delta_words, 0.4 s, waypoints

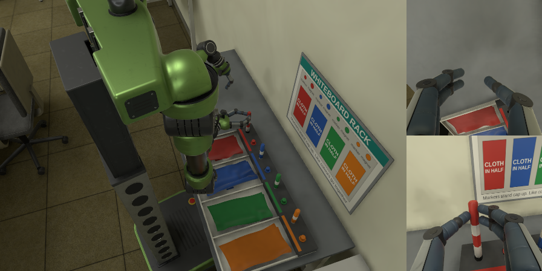R 146 1074 952, 98 -2 21, 21 0 -98, 12, tips 0 -15 145, 12 14 146, -12 14 146. L 36 1090 1185, 0 100 0, 97 0 -22, 35, tips 0 27 146, 12 -26 147, -12 -25 146. Base. Camera 1227, -4 78 62, 100 6 0

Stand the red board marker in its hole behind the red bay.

R down 6 tipaway 0 close 12t500509497i500492497m500492497 L right 0 tipaway 0 close 1t500500500i500500500m500500500 B500500500
